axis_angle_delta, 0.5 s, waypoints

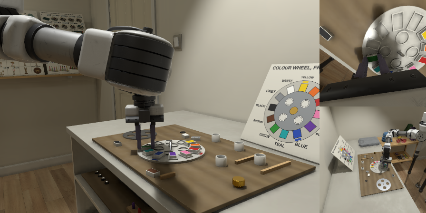R 599 44 39, 0 0 -100, 90 -44 0, 29. Base. Camera 285 -664 273, 45 88 -15, 89 -46 -3

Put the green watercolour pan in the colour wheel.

position: 0.0 0.0 -0.1; rotation: -0.10 0.97 -0.23 0.1; gripper: 4.4
base: 0.0 0.0 0.0
